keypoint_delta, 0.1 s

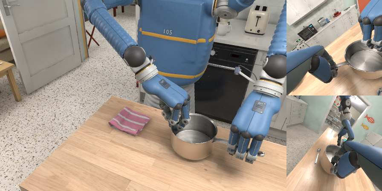R 132 647 748, 11 99 -8, 82 -14 -56, 0, tips 27 62 197, 41 88 199, 12 88 200, -19 69 90. L 340 646 607, 0 100 0, 56 0 83, 0, tips 27 -69 194, 37 -88 199, 8 -82 196, -22 -91 192. Camera 737, 0 57 82, 100 -1 0

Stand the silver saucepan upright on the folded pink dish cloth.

R499478501496501503503500498t503527489i498488496m498486493r500499500 L499486501500501501500501501t503480492i499517494m500502499r500500500
